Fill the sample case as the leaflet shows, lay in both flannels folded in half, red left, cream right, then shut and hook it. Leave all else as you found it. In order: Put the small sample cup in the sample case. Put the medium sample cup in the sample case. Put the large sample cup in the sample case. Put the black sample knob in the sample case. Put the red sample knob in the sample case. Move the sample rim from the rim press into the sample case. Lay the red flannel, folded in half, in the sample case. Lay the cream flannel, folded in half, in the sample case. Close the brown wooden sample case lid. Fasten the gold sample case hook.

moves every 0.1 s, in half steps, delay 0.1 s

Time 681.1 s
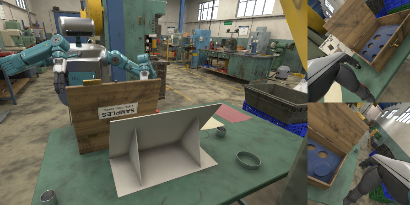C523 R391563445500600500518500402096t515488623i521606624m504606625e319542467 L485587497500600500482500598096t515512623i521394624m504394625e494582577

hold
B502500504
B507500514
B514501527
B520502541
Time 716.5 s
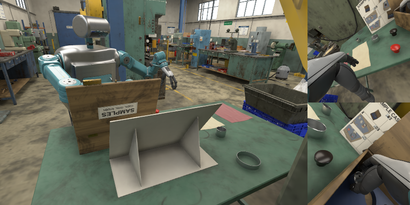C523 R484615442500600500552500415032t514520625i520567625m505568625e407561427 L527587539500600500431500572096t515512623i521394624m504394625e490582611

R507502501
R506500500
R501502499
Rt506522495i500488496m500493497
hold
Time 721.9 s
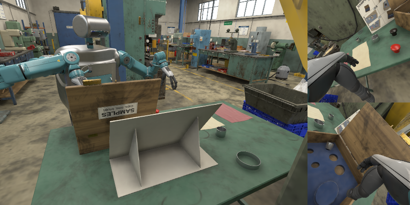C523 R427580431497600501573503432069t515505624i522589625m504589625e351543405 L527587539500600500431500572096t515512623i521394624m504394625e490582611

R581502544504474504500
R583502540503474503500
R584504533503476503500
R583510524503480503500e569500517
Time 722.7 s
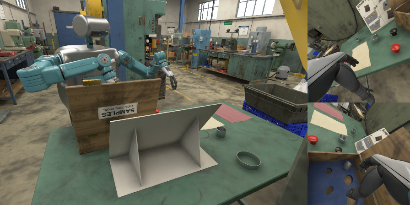C523 R462585444491599504589510456069t515505624i522589625m504589625e385544411 L527587539500600500431500572096t515512623i521394624m504394625e490582611

R543532501
R533526503
R520514502
hold
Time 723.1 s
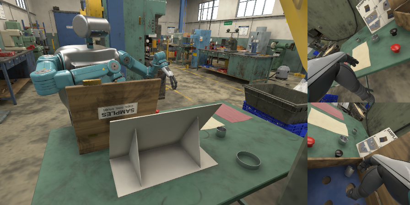C523 R471592445491600504589510455069t515505624i522589625m504589625e392548414 L527587539500600500431500572096t515512623i521394624m504394625e490582611

hold
hold
Rt505502501i500504500m500501500
Rt531520500i501516497m500511501
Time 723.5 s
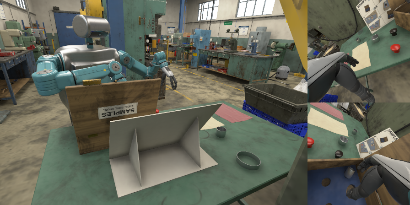C523 R472592445492600504589509455069t515505624i522589625m504589625e393548414 L527587539500600500431500572096t515512623i521394624m504394625e490582611

Rt553545487i503535487m500532498
Rt551568468i504545477m500547490
Rt520577454i504537477m501546481
Rt491562459m501533479
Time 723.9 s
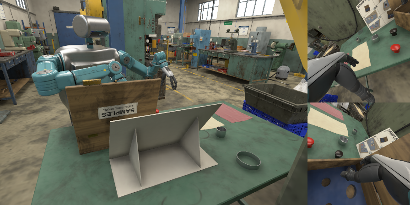C523 R472592445492600504589509455063t566542615i524621615m504619624e393548414 L527587539500600500431500572096t515512623i521394624m504394625e490582611

Rt481537475i501509491
Rt488514491i501502497m500506495
Rt496498505i501493506m500481513
Rt493489514i502481516m500423519
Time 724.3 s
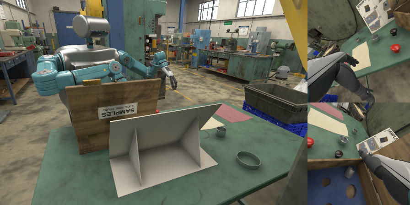C523 R472592445492600504589509455028t559603574i527642598m504651605e393548414 L527587539500600500431500572096t515512623i521394624m504394625e490582611

Rt485482517i502475519m501393482
Rt476481514i502480514m501413447
Rt481487507
Rt489492502i500492504
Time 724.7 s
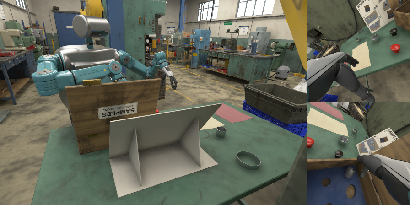C523 R472592445492600504589509455000t540584593i529617618m505541583e393548414 L527587539500600500431500572096t515512623i521394624m504394625e490582611

Rt495497501i500494503
Rt499497501m500501495
R500508500t500498501
R500520497
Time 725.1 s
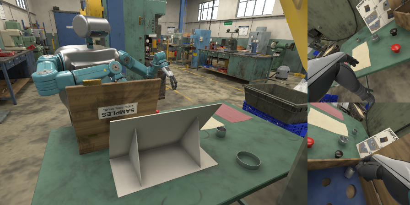C523 R472592445492600504589509455000t532579595i529611621m506540566e393549414 L527587539500600500431500572096t515512623i521394624m504394625e490582611

R498532496t500499500m500500499
R498538496
R500540497499500499500
R501538499
